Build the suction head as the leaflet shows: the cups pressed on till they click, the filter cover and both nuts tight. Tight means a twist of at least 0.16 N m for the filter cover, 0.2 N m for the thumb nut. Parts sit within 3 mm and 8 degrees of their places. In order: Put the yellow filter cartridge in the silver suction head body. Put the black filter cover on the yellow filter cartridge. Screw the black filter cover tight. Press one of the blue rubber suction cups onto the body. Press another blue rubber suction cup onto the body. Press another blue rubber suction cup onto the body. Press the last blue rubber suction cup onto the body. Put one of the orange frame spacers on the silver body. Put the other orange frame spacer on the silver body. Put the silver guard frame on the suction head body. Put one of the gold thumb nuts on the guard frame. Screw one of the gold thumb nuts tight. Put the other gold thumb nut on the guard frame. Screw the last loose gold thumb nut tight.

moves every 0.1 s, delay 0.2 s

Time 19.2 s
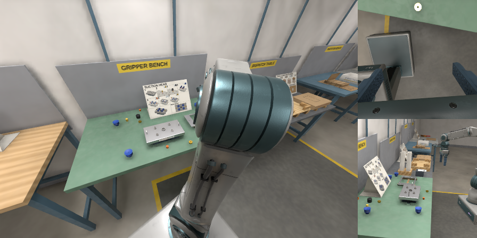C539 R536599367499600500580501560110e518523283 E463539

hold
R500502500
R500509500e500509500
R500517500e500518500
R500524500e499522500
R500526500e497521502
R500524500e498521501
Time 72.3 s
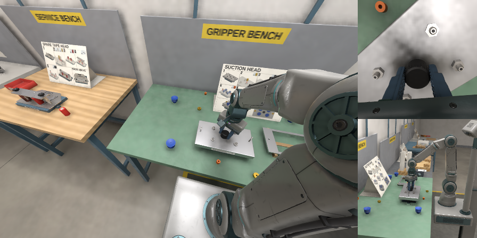C549 R558627334501600499433501575036e546519263 E514549

R500501500500532500500
R500500500500533500500
R500500500500533500500
R500500500500532500500
R500500500500532500500
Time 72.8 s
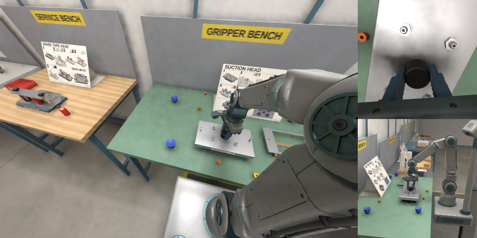C549 R558627334500600499493501600036e546519263 E514549

R500500500500532500500
R500500500500532500500
R500500500500532500500
R500500500500532500500
R500500500500530500500
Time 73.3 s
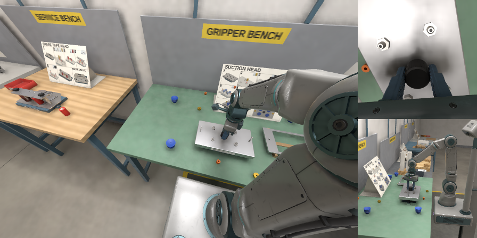C549 R558627334499600499550501586036e546519263 E514549

R500500500500519500500
hold
hold
hold
hold
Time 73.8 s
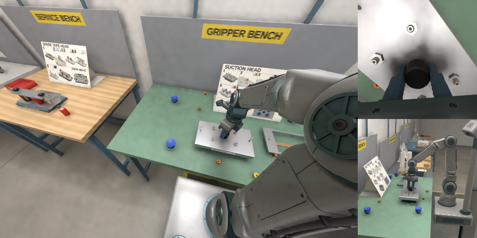C549 R558627334499600500577501564036e546519263 E514549

R500500500500502500500
R500500500500513500500
R500500499500525500500
R500500500500531500500
R500500500500532500500
R500500500500532500500
R500500500500532500500
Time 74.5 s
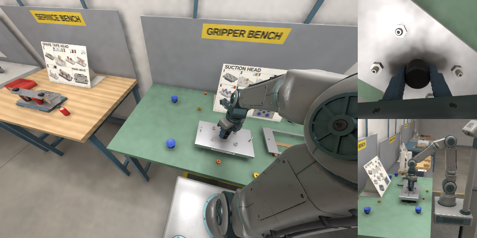C549 R558627334499600500590501544036e546519263 E514549

R500500500500532500500
R500500500500532500500
R500500500500532500500
R500500500500532500500
R500500500500532500500
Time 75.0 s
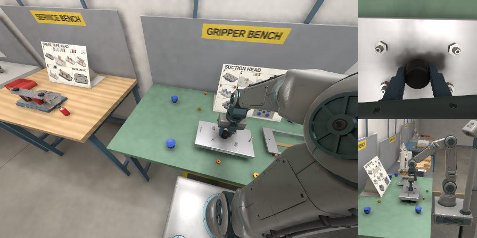C549 R558627334499600501598501480036e546519263 E514549

R500500500500532500500
R500500500500532500500
R500500500500532500500
R499500500500532500500
R499500500500530500500
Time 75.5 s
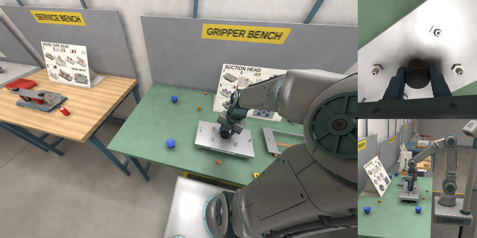C549 R558627334499600501574501433036e546519263 E514549

R499500500500518500500
R499500500500507500500
hold
hold
hold
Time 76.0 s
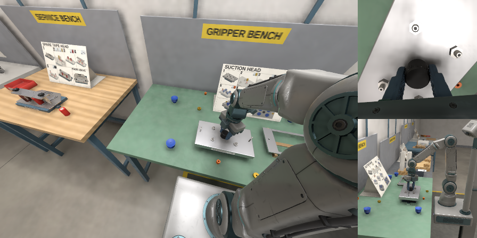C549 R558627334500600501536501407036e546519263 E514549

R500500500500501500500
R499500500500512500500
R499500500500524500500
R499500500500530500500
R499500500500531500500
R499500500500531500500
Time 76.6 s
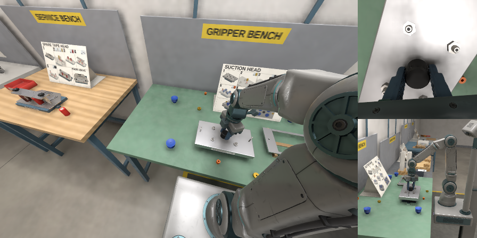C549 R558627334500600501518501402036e546520263 E514549

R499501500500531500500
R499500500500531500500
R499500500500531500500
R499500500500531500500
R499500500500531500500
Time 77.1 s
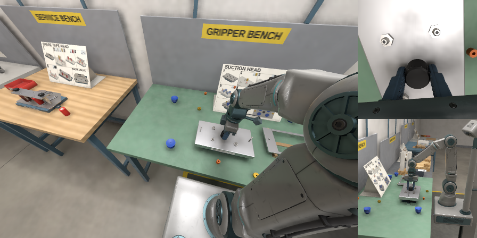C549 R558627334501600501462501408036e546520263 E514549

R499500500500531500500
R499500500500531500500
R499500500500531500500
R499500500500531500500
R499500500500531500500
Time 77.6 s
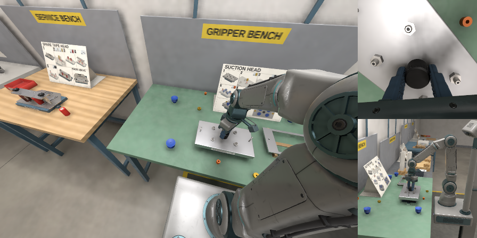C549 R558627334501600500417501444036e546519263 E514549

R499500500500529500500
R499500501500518500500
R499500501500507500500
hold
hold
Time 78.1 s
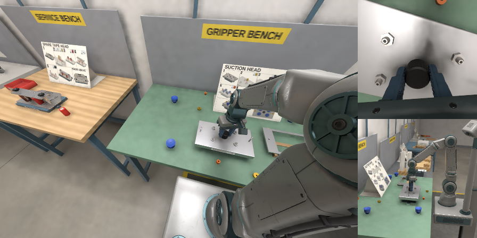C549 R558627334501600500401501490036e546520263 E514549

hold
R499500500500499500514
R499500500500499500512
hold
hold
R500499500500496500500
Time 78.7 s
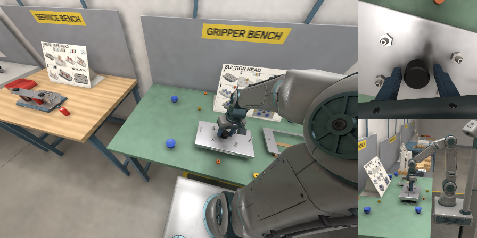C549 R558627334501600500400501491049e546519263 E514549

R500499500500478500500
R501499500500458500500
R501500500500447500500
R500500501500445500500
R500500500500446500500
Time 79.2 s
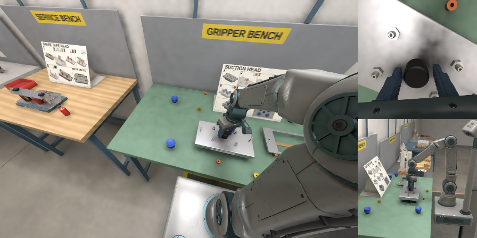C549 R558627334501600500408501460048e546519263 E514549

R500500500500446500500
R501500500500445500500
R501500500500445500500
R500500500500446500500
R500500500500446500500
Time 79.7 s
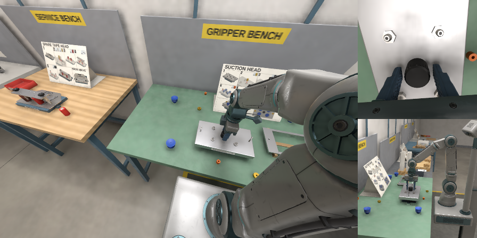C549 R558627334501600501485501401048e546519263 E514549

R500500500499445500500
R500500500499445500500
R500500500500446500500
R500500500500446500500
R500500500500446500500
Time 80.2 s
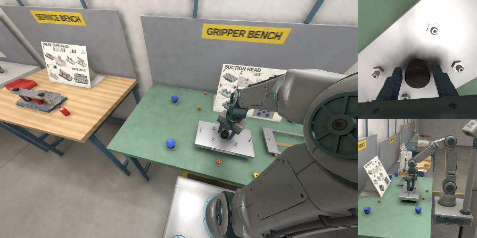C549 R558627334500600501576501435048e546519263 E514549

R500500500500445500500
R500500500500445500500
R500500500500446500500
R500501500500446500500
R500500500500445500500
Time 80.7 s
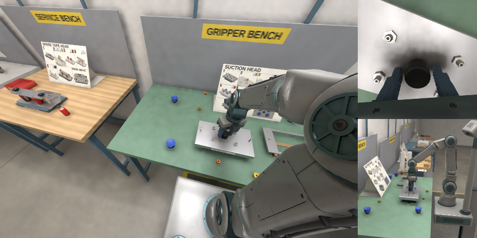C549 R558627334499600500596501529048e546519263 E514549

R500500500500445500500
R500500500500446500500
R500500500500446500500
R500500500500445500500
R501500500500445500500
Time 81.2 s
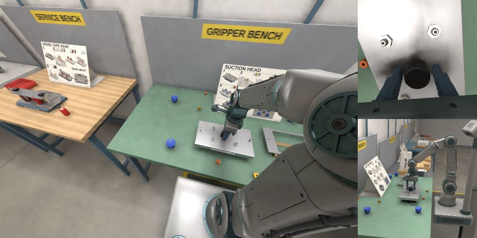C549 R558627334499600499527501596048e546520263 E514549

R501500500500446500500
R500500500500446500500
R499500500501449500500
R500500500501468500500
R500499499500488500500
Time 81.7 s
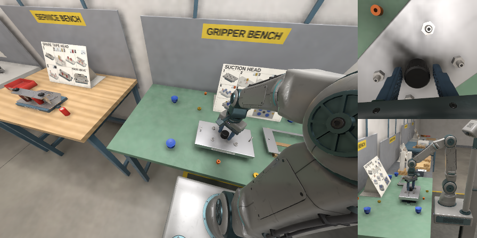C549 R558627334500600499433501574048e546520263 E514549

hold
R500500500
R500500500500501500494
hold
R500500500500500500494
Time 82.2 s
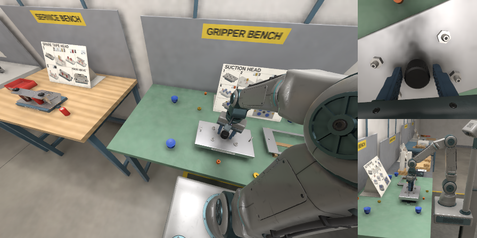C549 R558627334501600499414501551048e546519263 E514549

hold
R500500500500500500494
hold
hold
hold
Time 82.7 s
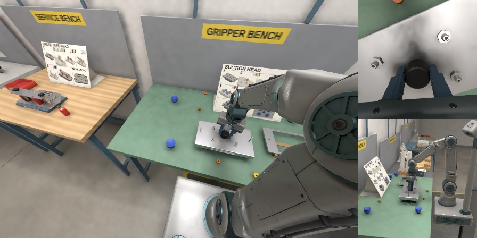C549 R558627334501600499414501552036e546519263 E514549

hold
R500501500500502500500
R500501500500513500500
R500501500500525500500
R500501500500531500500
R500501500500532500500
R500501500500533500500
R500501500500533500500
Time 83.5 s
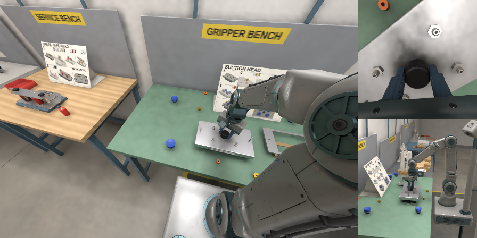C549 R558627334500600499433501575036e546519263 E514549

R500501500500533500500
R500501500500533500500
R500501500500532500500
R500501500500532500500
R500501500500533500500
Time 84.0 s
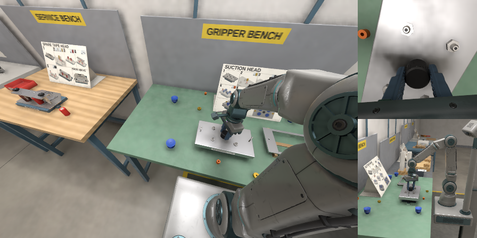C549 R558627334500600499487501599036e546519263 E514549

R500501500500533500500
R500501500500532500500
R501500500500532500500
R501500500500533500500
R500500500500530500500
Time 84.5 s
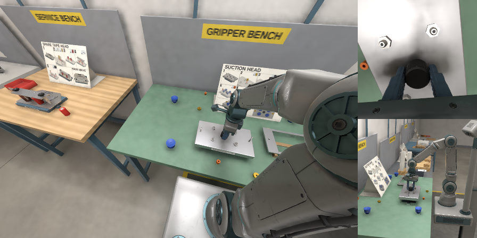C549 R558627334499600499545501590036e546519263 E514549

R500500500500519500500
hold
hold
hold
hold
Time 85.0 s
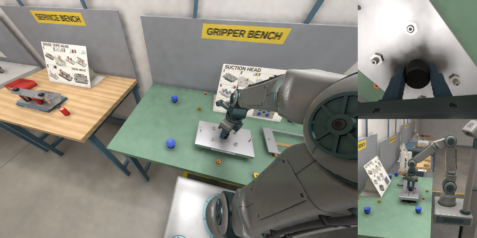C549 R558627334499600500577501564036e546520263 E514549

R500500499500502500500
R500500499500513500500
R500500499500525500500
R500500499500531500500
R500500499500532500500
R500500499500533500500
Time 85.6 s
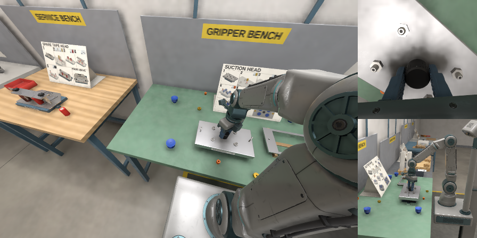C549 R558627334499600500590501544036e546519263 E514549

R500500499500533500500
R500500499500532500500
R499500499500532500500
R499500499500532500500
R499500499500532500500
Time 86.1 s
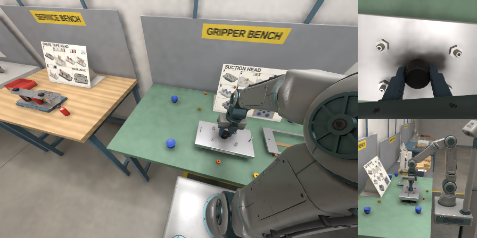C549 R558627334499600501599501486036e546519263 E514549

R499500499500532500500
R500500499500532500500
R500500499500533500500
R499500500500533500500
R500500500500532500500
